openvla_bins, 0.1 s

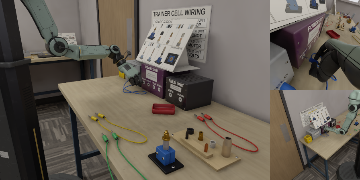R 17 -30 1318, 30 80 52, 56 29 -78, 3, tips 25 39 128, 25 68 131, 8 54 76, -14 52 66. Base. Camera 430, -1 -95 -32

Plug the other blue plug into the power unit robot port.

129 128 129 128 128 128 0 128 128 128 128 128 128 128 128 128 128 128 128 128 128 128
